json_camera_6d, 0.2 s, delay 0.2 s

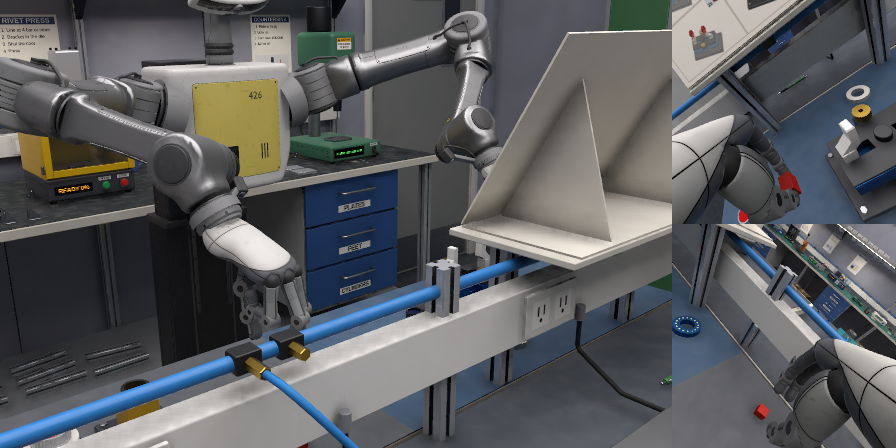R -80 135 840, 2 96 28, 84 14 -53, 32, tips 15 26 134, 26 75 136, 7 75 136, -11 43 71. L 339 28 1323, 2 96 27, -68 -19 71, 7, tips 16 -34 134, 17 -65 135, 7 -49 68, -11 -47 60. Camera 501, -2 -96 -27
{"right": {"position": [-0.080, 0.135, 0.840], "rotation": [0.543, -0.241, 0.804, 0.840, 0.135, -0.526], "gripper": 0.032, "thumb": [0.015, 0.026, 0.134], "index": [0.026, 0.075, 0.136], "middle": [0.007, 0.075, 0.136], "ring": [-0.011, 0.043, 0.071]}, "left": {"position": [0.339, 0.028, 1.323], "rotation": [-0.730, 0.195, -0.655, -0.683, -0.186, 0.706], "gripper": 0.007, "thumb": [0.016, -0.034, 0.134], "index": [0.017, -0.065, 0.135], "middle": [0.007, -0.049, 0.068], "ring": [-0.011, -0.047, 0.060]}}

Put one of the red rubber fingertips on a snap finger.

{"right": {"position": [-0.080, 0.136, 0.839], "rotation": [0.543, -0.242, 0.804, 0.840, 0.135, -0.526], "gripper": 0.033, "thumb": [0.015, 0.026, 0.134], "index": [0.026, 0.075, 0.135], "middle": [0.007, 0.075, 0.136], "ring": [-0.011, 0.043, 0.071]}, "left": {"position": [0.285, -0.004, 1.257], "rotation": [-0.762, 0.185, -0.621, -0.647, -0.201, 0.735], "gripper": 0.000, "thumb": [0.020, -0.069, 0.119], "index": [0.023, -0.032, 0.118], "middle": [0.007, -0.049, 0.068], "ring": [-0.011, -0.046, 0.060]}}
